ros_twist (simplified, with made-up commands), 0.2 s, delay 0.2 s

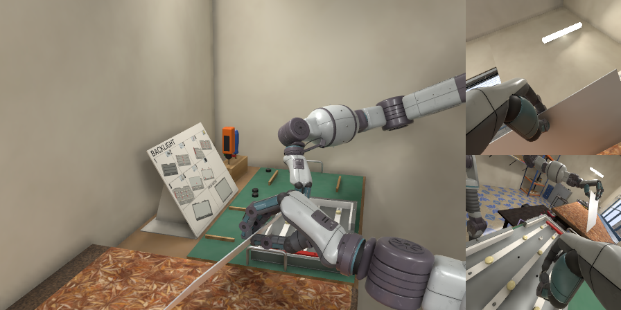R 629 -73 51, 0 -1 -100, -26 97 -1, 0, tips 24 43 133, 28 71 136, 9 56 79. L 622 520 251, 84 -22 -50, -48 12 -87, 0, tips 22 -46 152, 30 -62 153, 5 -63 152. Base. Camera 444 1195 599, 30 -91 -28, -95 -31 -1

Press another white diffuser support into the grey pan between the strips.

right_twist: {linear: {x: 0.000, y: 0.000, z: 0.000}, angular: {x: 0.00, y: 0.00, z: 0.00}}
right_gripper: {position: 0.000}
right_thumb: {thumb_x: 0.000, thumb_y: -0.005, thumb_z: 0.005}
right_index: {index_x: 0.000, index_y: 0.000, index_z: 0.000}
right_middle: {middle_x: 0.000, middle_y: -0.006, middle_z: 0.012}
left_twist: {linear: {x: 0.000, y: 0.000, z: 0.000}, angular: {x: 0.00, y: 0.00, z: 0.00}}
left_gripper: {position: 0.000}
left_thumb: {thumb_x: 0.000, thumb_y: 0.000, thumb_z: 0.000}
left_index: {index_x: 0.000, index_y: 0.000, index_z: 0.000}
left_middle: {middle_x: 0.000, middle_y: 0.000, middle_z: 0.000}
cmd_vel: {linear: {x: 0.000, y: 0.000}, angular: {z: 0.00}}
